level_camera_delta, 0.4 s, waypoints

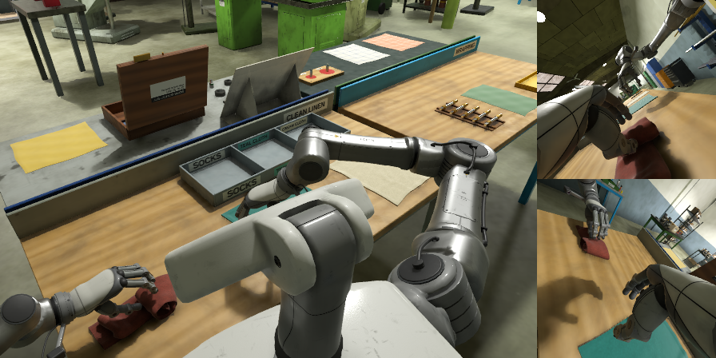R -24 643 692, 0 100 0, -98 0 22, 59, tips 12 13 134, 25 88 136, 7 88 135, -12 89 131. L -290 704 544, 52 75 41, -59 66 -47, 37, tips 14 -24 134, 25 -77 136, 6 -78 135, -11 -78 132. Base. Camera 755, -1 58 82, 100 1 0

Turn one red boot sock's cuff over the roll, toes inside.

R500500500500500500499t500500500i500500500m500500500r500500500 L489474493489503515522t499511500i500488500m500489500r500488500 B500500500
